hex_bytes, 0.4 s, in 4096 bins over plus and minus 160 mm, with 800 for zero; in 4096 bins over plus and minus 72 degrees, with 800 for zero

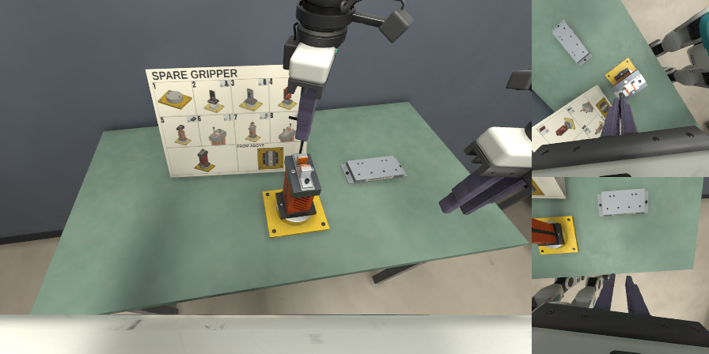R 349 356 192, 0 100 0, 100 0 -6, 24. L 72 295 319, 0 100 0, -34 0 -94, 4. Base. Head 0 54. Camera 1359, 0 81 58, 100 0 0

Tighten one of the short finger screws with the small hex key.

800800800800800800CF07FB7F682B7FE802A84FFF800800800800800
